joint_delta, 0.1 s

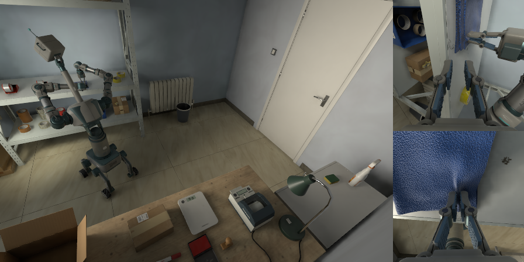R joints 144 45 -95 82 -71 108 -120, 589 -289 928, 2 1 -100, -35 -94 -1, 4. L joints 146 -4 -81 112 -121 84 4, 442 -216 964, 77 -44 -46, 40 -23 89, 20. Torso joints 83. Base. Camera -1527 640 1941, 39 -67 -63, -82 -56 9

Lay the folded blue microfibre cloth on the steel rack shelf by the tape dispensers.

R510495493500505501516501 L501500500500500500500500
